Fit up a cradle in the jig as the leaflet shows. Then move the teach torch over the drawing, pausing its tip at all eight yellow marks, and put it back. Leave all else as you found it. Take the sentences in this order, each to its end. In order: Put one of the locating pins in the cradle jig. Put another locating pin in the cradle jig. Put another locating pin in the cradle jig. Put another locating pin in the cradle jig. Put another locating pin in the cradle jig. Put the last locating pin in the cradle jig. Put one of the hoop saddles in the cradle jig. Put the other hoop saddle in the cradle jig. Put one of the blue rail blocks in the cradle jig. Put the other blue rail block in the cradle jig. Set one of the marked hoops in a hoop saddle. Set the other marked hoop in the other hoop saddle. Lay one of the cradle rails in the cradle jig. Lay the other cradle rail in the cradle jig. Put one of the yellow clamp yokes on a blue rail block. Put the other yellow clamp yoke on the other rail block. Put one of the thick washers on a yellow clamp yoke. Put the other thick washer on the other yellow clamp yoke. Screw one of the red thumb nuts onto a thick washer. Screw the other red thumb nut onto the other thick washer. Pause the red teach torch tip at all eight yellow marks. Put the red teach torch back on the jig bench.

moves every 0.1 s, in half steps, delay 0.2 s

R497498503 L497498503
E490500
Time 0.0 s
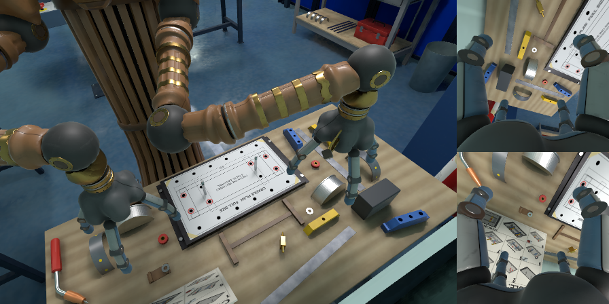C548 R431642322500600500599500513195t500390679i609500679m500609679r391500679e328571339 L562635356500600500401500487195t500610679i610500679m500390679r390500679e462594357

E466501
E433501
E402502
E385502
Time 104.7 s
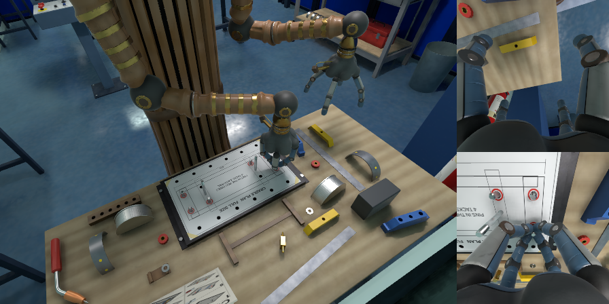C548 R535690403500600499596500471005t500488678i512500679m500513679r487499679e432608412 L599661465500600500415500552195t500610679i610500679m500390679r390500679e507605512

R497496501
hold
R498498499
hold
hold
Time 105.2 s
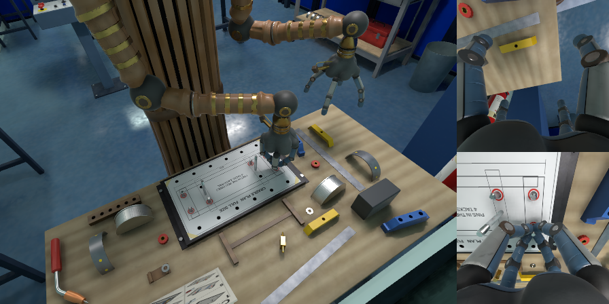C548 R535690403500600499596500471005t500488678i512500679m500513679r487499679e432608412 L599661465500600500415500552195t500610679i610500679m500390679r390500679e507605512

R498502499
R498506499
R497508501
R496514500
R496518500
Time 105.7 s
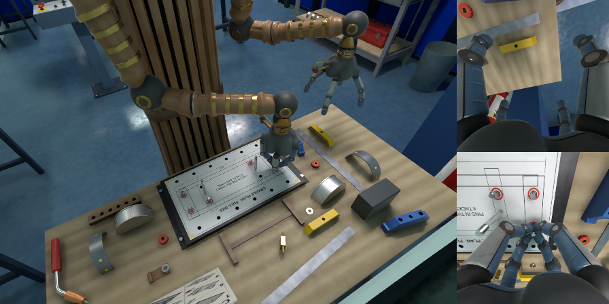C548 R536690403500600499596500471005t500488678i512500679m500513679r488499679e433608411 L599660465500600500415500552195t500610679i610500679m500390679r390500679e507605512

R496498500
hold
hold
hold
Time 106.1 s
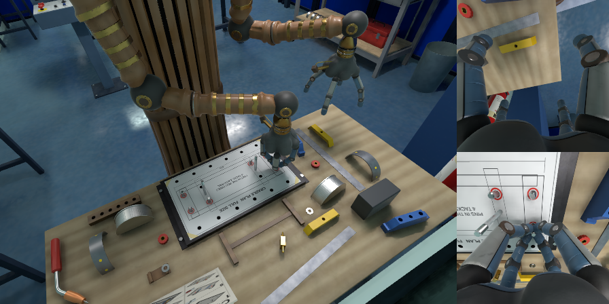C548 R536690403500600499596500471005t500488678i513500679m500513679r488499679e433608411 L599661465500600500415500552195t500610679i610500679m500390679r390500679e507605512

hold
hold
hold
R496504500
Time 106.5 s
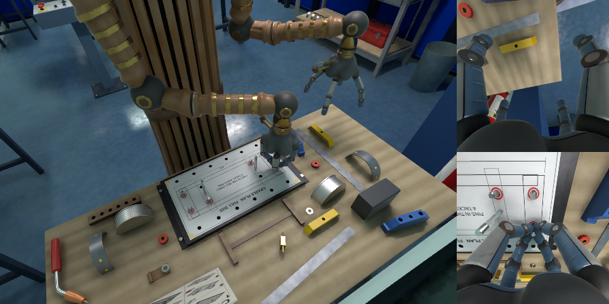C548 R536690403500600499596500471005t500488678i513500679m500513679r488499679e432608411 L599661465500600500415500552195t500610679i610500679m500390679r390500679e507605512

R496506500
hold
R495506502
R496508503
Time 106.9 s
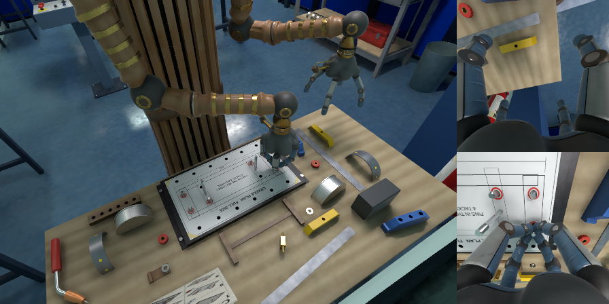C548 R536690403500600499596500471005t500488678i513500679m500513679r488499679e432608411 L599661465500600500415500552195t500610679i610500679m500390679r390500679e507605512

hold
hold
R496498500
R495496502
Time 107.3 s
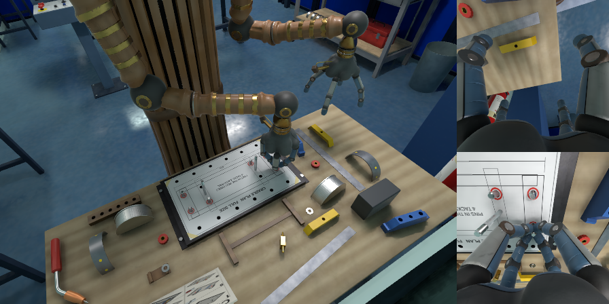C548 R536690403500600499596500471005t500488678i513500679m500513679r488499679e433608411 L599661465500600500415500552195t500610679i610500679m500390679r390500679e507605512

R497492501
R497486501
hold
R497496501
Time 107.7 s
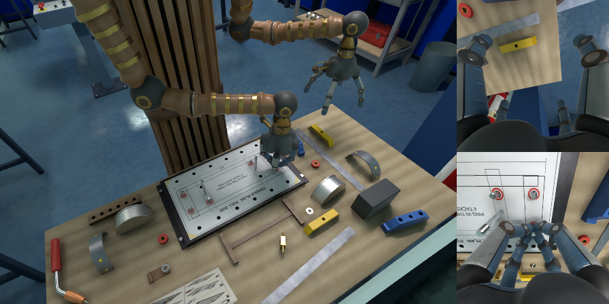C548 R535689403500600499596500471005t500488678i513500679m500513679r488499679e432608411 L599661465500600500415500552195t500610679i610500679m500390679r390500679e507605512

hold
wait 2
R499500502
R499502502
R499506502501500498500
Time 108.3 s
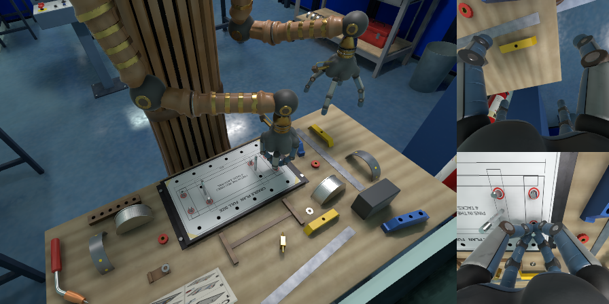C548 R535688403500600499596500471005t500488678i513500679m500513679r488499679e432608411 L599661465500600500415500552195t500610679i610500679m500390679r390500679e507605512

R497508501
R496510500
R496510498
R496510498
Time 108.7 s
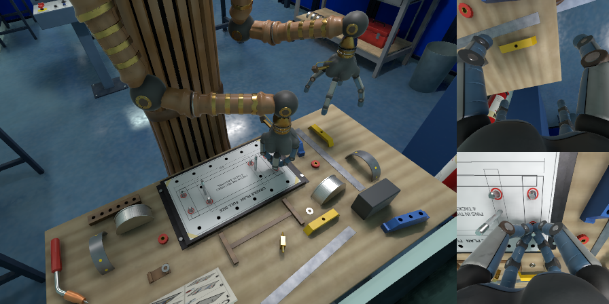C548 R536690403500600500596500471005t500488678i513500679m500513679r488499679e432608411 L599661465500600500415500552195t500610679i610500679m500390679r390500679e507605512

R497510501
R497510501
R497510501
R497508501
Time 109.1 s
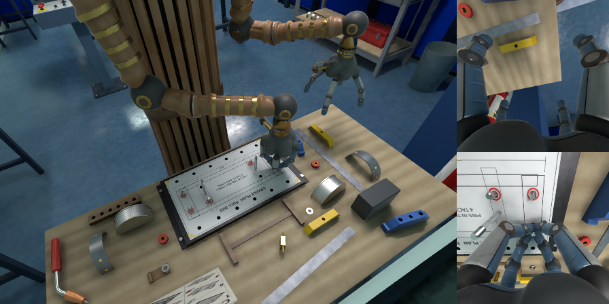C548 R536692403501600500596500471005t500488678i513500679m500513679r487499679e432608411 L599661465500600500415500552195t500610679i610500679m500390679r390500679e507605512

R497506501
hold
Ri479500487m500479487
hold
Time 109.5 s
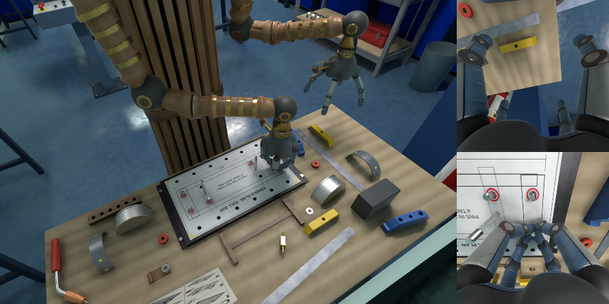C548 R536694403501600500596499471005t500488678i512500679m500513679r487499679e433608411 L599660465500600500415500552195t500610679i610500679m500390679r390500679e507605512

hold
R497498501
hold
hold
hold
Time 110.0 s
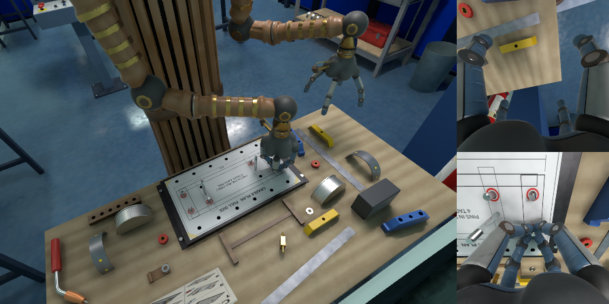C548 R536694403500600500596500471005t500488678i513500679m500513679r487499679e433608411 L599661465500600500415500552195t500610679i610500679m500390679r390500679e507605512

Rt500508496i487500493m500487493r514500492
Rt500501499i498500499m500498499r503500499
Rt500499500i501500500m500501500r499500500
Rt500499500i501500500m500501500r499500500
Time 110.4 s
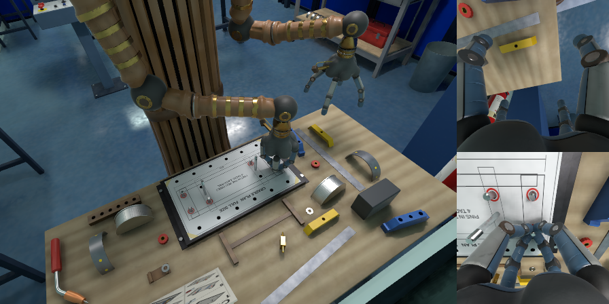C548 R536694403500600500596500471006t500487678i513500679m500513679r487499679e433608411 L599661465500600500415500552195t500610679i610500679m500390679r390500679e507605512

Rt500498499i502500499m500502499r498500499
Rt500498499i502500499m500502499r498500499
Rt500492500i509500499m500508499r492500499
Rt500492501i509500500m500509500r491501500
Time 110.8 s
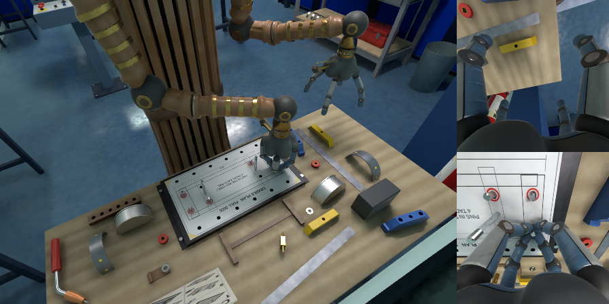C548 R536694403500600500596500471010t500485678i515500679m500515679r485499679e433608411 L599661465500600500415500552195t500610679i610500679m500390679r390500679e507605512

Rt500494501m500507501
Rm500503501
R497496501
R497486501t500499500
